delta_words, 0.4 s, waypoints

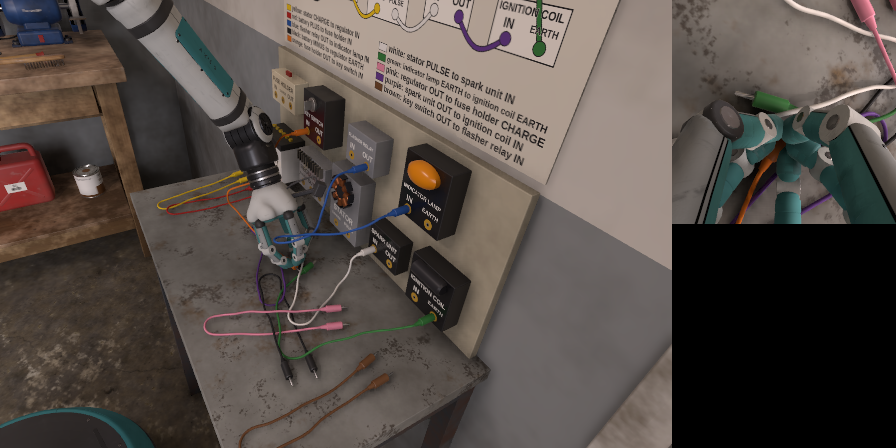R -56 532 602, 34 86 -39, -91 18 -38, 8, tips 0 -12 144, 9 -4 143, 6 8 143, -5 14 145, -12 -7 145. Base. Camera 553, 3 59 80, 100 -5 0

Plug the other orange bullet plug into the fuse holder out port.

R right 0 close 8t500503498i495502497m497496497r503490495l508506495 B500500500
